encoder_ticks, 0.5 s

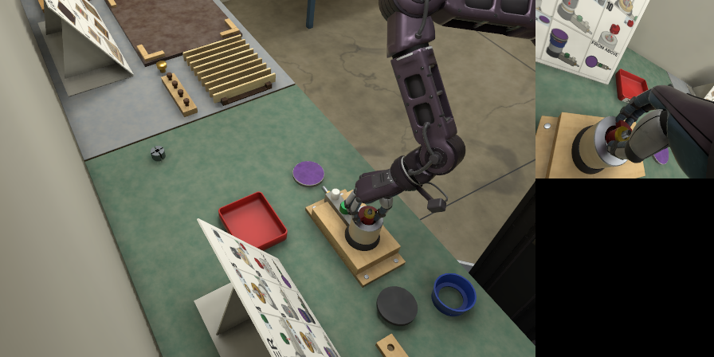R joints 105 37 -142 124 42 -72 138, 452 -192 117, 0 0 -100, 83 -55 0, 25, tips 13 19 105, 20 56 106, 5 58 106, -8 33 52, -17 33 47. Torso joints 799. Base. Camera 873 152 861, -31 -54 -78, -87 50 0
3246,2470,432,3455,2523,1228,3613,25,13,19,105,20,56,106,5,58,106,-8,33,52,-17,33,47,799,0,0,2048

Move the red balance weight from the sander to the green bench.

3266,2476,437,3469,2540,1222,3602,11,14,33,101,19,49,104,5,50,104,-8,33,49,-17,33,45,799,0,0,2048
